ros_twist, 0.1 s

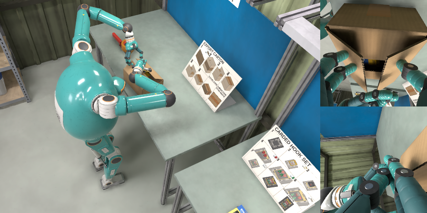R 408 168 211, 61 77 -19, -12 -15 -98, 0, tips 0 24 142, 12 26 158, -12 26 157. L 371 221 150, 4 -51 -86, 99 16 -5, 71, tips 0 46 145, 12 -48 147, -12 -36 146. Base. Camera -227 -1187 1571, 32 54 -78, 89 -44 6

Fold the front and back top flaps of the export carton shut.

right_twist: {linear: {x: -0.001, y: -0.005, z: -0.018}, angular: {x: 0.00, y: 0.00, z: 0.00}}
right_gripper: {position: 0.000}
right_thumb: {thumb_x: 0.000, thumb_y: 0.000, thumb_z: 0.000}
right_index: {index_x: 0.000, index_y: 0.000, index_z: 0.000}
right_middle: {middle_x: 0.000, middle_y: 0.000, middle_z: 0.000}
left_twist: {linear: {x: 0.000, y: 0.000, z: 0.000}, angular: {x: 0.00, y: 0.00, z: 0.00}}
left_gripper: {position: 0.068}
left_thumb: {thumb_x: 0.000, thumb_y: 0.000, thumb_z: 0.000}
left_index: {index_x: 0.000, index_y: 0.000, index_z: 0.000}
left_middle: {middle_x: 0.000, middle_y: 0.000, middle_z: 0.000}
cmd_vel: {linear: {x: 0.000, y: 0.000}, angular: {z: 0.00}}
